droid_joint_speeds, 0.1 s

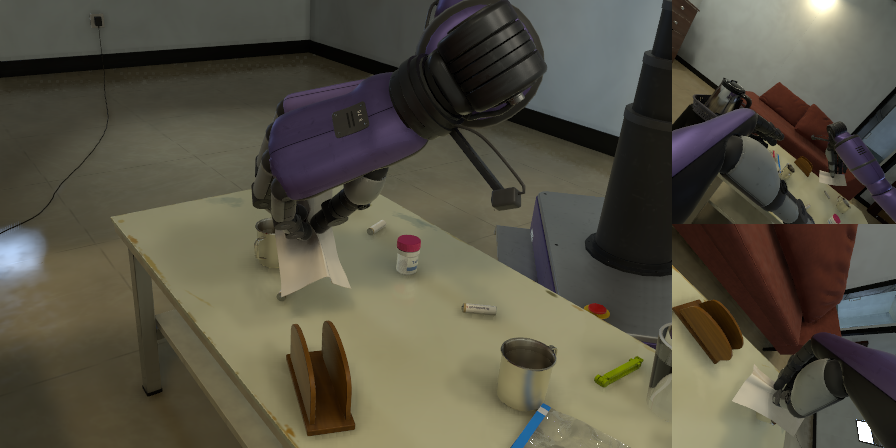R joints 29 10 -7 85 139 117 -143, 642 -600 154, -58 -25 -77, 41 -91 -2, 0, tips 26 69 217, 36 92 217, 7 95 219, -22 96 213, -48 99 191. L joints 2 29 -22 111 92 -35 8, 575 57 276, -14 -96 -25, -98 17 -9, 168, tips 26 18 216, 37 -182 218, 7 -183 219, -22 -184 213, -49 -181 180. Torso joints 338. Camera 1414 -423 525, -89 -16 -43, -20 98 4

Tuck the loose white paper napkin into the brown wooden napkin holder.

[0.10, 0.05, -0.05, -0.25, -0.04, -0.03, -0.08, 1.00, 0.000, 0.000, 0.000, 0.000, 0.000, 0.000, 0.000, 0.000, 0.000, 0.000, 0.000, 0.000, 0.000, 0.000, 0.000, 0.00, 0.00, 0.00, 0.00, 0.00, 0.00, 0.00, 0.00, 0.000, 0.000, 0.000, 0.000, 0.000, 0.000, 0.000, 0.000, 0.000, 0.000, 0.000, 0.000, 0.000, 0.000, 0.000, 0.000]
